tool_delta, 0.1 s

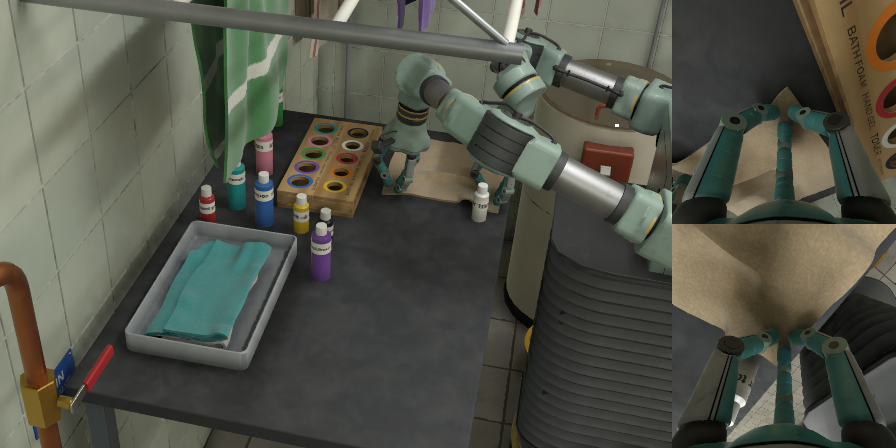R 340 1009 1552, -7 100 1, 97 7 -24, 12, tips 0 -14 147, 11 8 146, -12 7 146. L 148 1009 1588, -13 99 3, -96 -13 23, 12, tips 0 14 147, 12 -7 147, -12 -6 146. Base. Camera 1027, 2 57 82, 100 -3 0

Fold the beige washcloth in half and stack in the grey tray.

R499501501500500500502t500499500i498502500m496501501 L500502500500500500501i501500500m499501501 B500500500
